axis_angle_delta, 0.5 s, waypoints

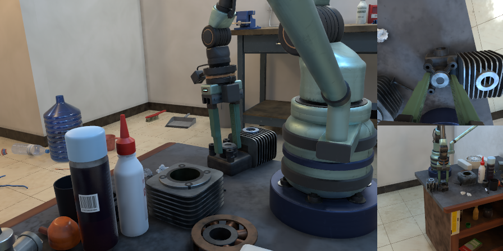R 215 -74 57, -11 4 -99, -46 -89 2, 38. Camera -97 548 314, 53 -80 -29, -84 -54 -5

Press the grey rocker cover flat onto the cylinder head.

position: -0.2 -0.1 -0.1; rotation: 0.87 0.23 -0.44 0.1; gripper: 3.2
